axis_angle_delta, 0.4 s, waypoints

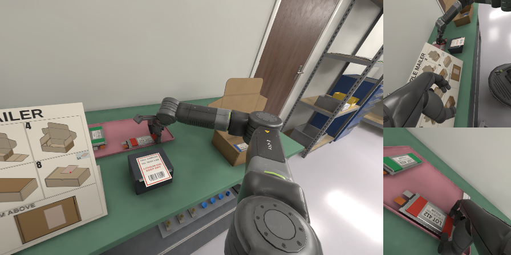R 515 -499 8, 0 0 -100, 89 -46 0, 27, tips 16 18 107, 16 76 107, 6 44 71, -10 40 64, -21 39 57. L 430 76 263, -5 17 -98, -25 95 17, 41, tips 15 -19 124, 24 -75 125, 7 -75 125, -10 -40 66, -21 -39 59. Base. Head -58 28. Camera 127 -79 460, 37 -75 -55, -84 -52 14

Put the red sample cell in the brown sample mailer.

right position: -0.4 -1.6 0.8; rotation: 0.13 -0.48 -0.87 0.4; gripper: 1.2; thumb: 0.1 0.6 -0.1; index: 0.1 -0.6 -0.1; middle: 0.0 0.0 -0.3; ring: 0.0 0.1 -0.3; little: 0.0 0.1 -0.2
left position: 0.0 0.0 0.0; rotation: -0.25 0.26 -0.93 0.1; gripper: 4.1; thumb: 0.0 0.0 0.0; index: 0.0 0.0 0.0; middle: 0.0 0.0 0.0; ring: 0.0 0.0 0.0; little: 0.0 0.0 0.0
base: 0.1 0.1 0.0
